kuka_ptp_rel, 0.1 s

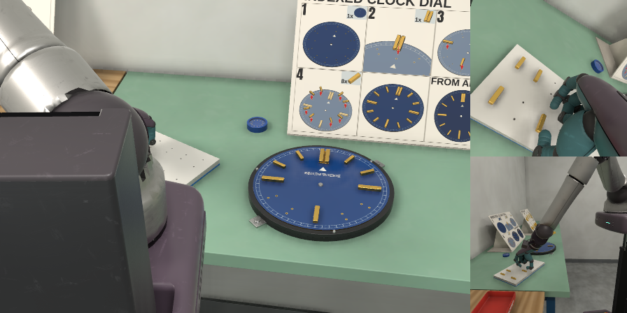R joints -43 69 -32 98 117 -6 -48, 573 76 29, 0 0 -100, 81 -59 0, 19, tips 17 23 106, 17 71 108, 7 43 74, -10 40 66, -21 39 60. Torso joints 835. Base. Camera -539 -171 812, 82 3 -58, 2 -100 -2

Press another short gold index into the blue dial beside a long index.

PTP_REL {A1 -0.04, A2 0.27, A3 -0.10, A4 -0.10, A5 -0.34, A6 0.15, A7 0.51}
GRIP(18.6)
